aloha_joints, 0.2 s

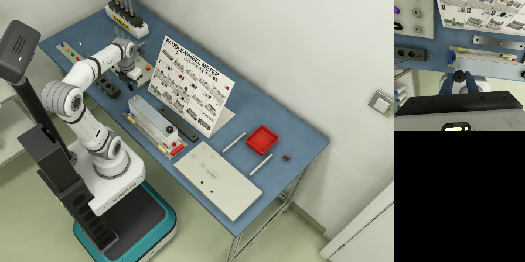R joints -25 -18 130 0 68 -167, 304 114 187, 0 0 -100, 22 -98 0, 29. Torso joints 420. Base. Camera -207 -819 1356, 39 40 -83, 72 -69 0
[-0.441, -0.316, 2.268, -0.005, 1.189, -2.920, 0.26, 0.420, 0.000, 0.000, 0.000]

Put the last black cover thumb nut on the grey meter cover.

[-0.451, -0.309, 2.274, -0.008, 1.172, -2.916, 0.19, 0.420, 0.000, 0.000, 0.000]
